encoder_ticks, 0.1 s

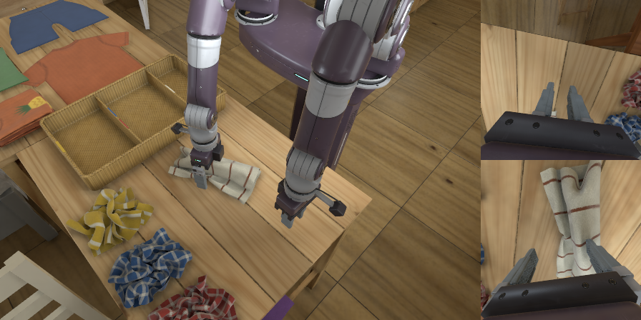R joints -27 57 13 90 0 20 -91, 433 1 69, 0 0 -100, -89 -46 0, 94. L joints 15 47 6 116 0 10 -105, 399 278 121, 1 0 -100, 100 0 1, 28. Torso joints 807. Base. Camera 743 462 831, -42 -44 -79, -72 69 -1
1742,2699,2197,3074,2052,2271,1016,94,2216,2582,2121,3370,2048,2162,855,28,807,0,0,2048

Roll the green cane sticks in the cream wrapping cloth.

1743,2709,2195,3062,2051,2272,1016,94,2216,2582,2121,3369,2047,2164,855,28,807,0,0,2048
